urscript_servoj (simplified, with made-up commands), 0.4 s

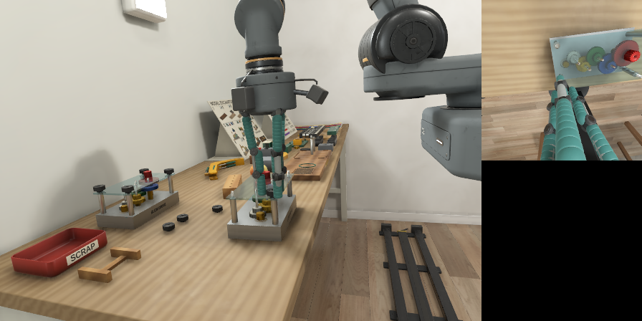R joints -19 7 11 145 -7 27 -32, 417 99 900, 0 0 -100, 62 -79 0, 25. Torso joints 743. Base. Camera 268 638 1062, 35 -92 -19, -94 -34 -8
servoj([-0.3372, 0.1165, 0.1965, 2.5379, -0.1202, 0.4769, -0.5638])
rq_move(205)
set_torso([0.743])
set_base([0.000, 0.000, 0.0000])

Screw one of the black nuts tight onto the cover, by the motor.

servoj([-0.4719, 0.3519, 0.2074, 2.5197, -0.1118, 0.4837, 0.2065])
rq_move(255)
